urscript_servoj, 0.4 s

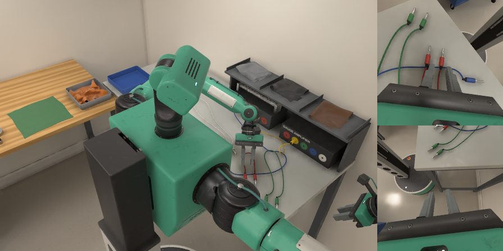R joints 83 86 -91 110 123 -76 -81, 443 -393 984, -10 59 -80, 99 15 -1, 26. L joints 83 31 -102 104 116 -61 -72, 450 7 898, -41 -42 -81, -72 69 1, 26. Torso joints 642. Base. Camera -343 -571 1891, 49 59 -64, 77 -64 0
servoj([1.4554, 1.5011, -1.5803, 1.9246, 2.1541, -1.3228, -1.4097]) # right
rq_move(196) # right
servoj([1.4480, 0.5396, -1.7729, 1.8159, 2.0163, -1.0733, -1.2509]) # left
rq_move(195) # left
set_torso([0.642])
set_base([0.000, 0.000, 0.0000])

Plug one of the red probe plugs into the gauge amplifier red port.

servoj([1.4547, 1.5000, -1.5797, 1.9273, 2.1529, -1.3205, -1.4066]) # right
servoj([1.4435, 0.5397, -1.7751, 1.8180, 2.0113, -1.0691, -1.2500]) # left
set_base([0.000, 0.000, 0.0005])
